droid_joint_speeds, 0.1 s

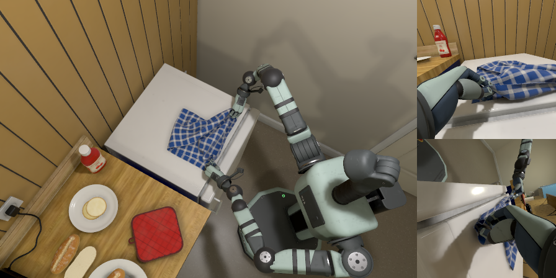R joints 152 60 -82 87 -73 -38 -112, 218 -561 15, 25 -10 -96, 46 89 3, 0, tips 14 38 101, 17 52 105, 3 51 105, -11 48 102. L joints 75 -11 74 77 2 23 -45, 402 -336 36, -20 -73 -65, -84 47 -27, 0, tips 12 -39 105, 21 -44 106, 3 -36 103, -11 -38 102. Torso joints 704. Camera 609 90 1417, -15 -36 -92, -96 28 5

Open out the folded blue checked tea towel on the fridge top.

[0.07, 0.02, 0.00, 0.02, 0.10, -0.03, -0.06, 1.00, 0.000, 0.000, 0.000, 0.001, -0.010, -0.003, 0.000, 0.000, 0.000, 0.000, 0.000, 0.000, -0.07, 0.01, 0.05, -0.01, 0.01, 0.00, -0.09, 0.99, 0.000, 0.000, 0.000, 0.000, 0.000, 0.000, 0.000, 0.000, 0.000, 0.000, 0.000, 0.000, 0.046]
